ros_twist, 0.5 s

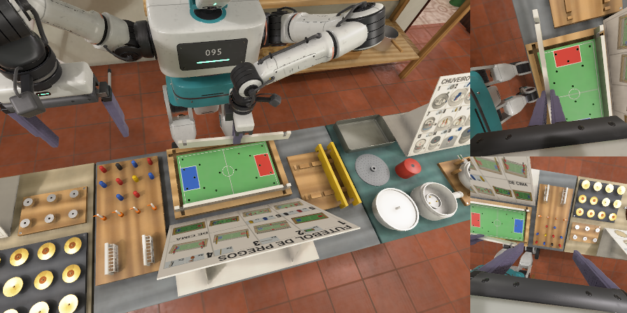R 404 -314 292, 0 0 -100, 0 -100 0, 128. L 343 38 76, 0 0 -100, 100 -8 -1, 9. Base. Camera 732 -116 747, -43 18 -89, 23 97 8

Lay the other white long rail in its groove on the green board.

right_twist: {linear: {x: 0.000, y: 0.000, z: 0.000}, angular: {x: 0.00, y: 0.00, z: 0.00}}
right_gripper: {position: 0.128}
left_twist: {linear: {x: -0.030, y: -0.070, z: -0.061}, angular: {x: 0.00, y: -0.01, z: 0.13}}
left_gripper: {position: 0.000}
cmd_vel: {linear: {x: 0.000, y: 0.000}, angular: {z: 0.000}}
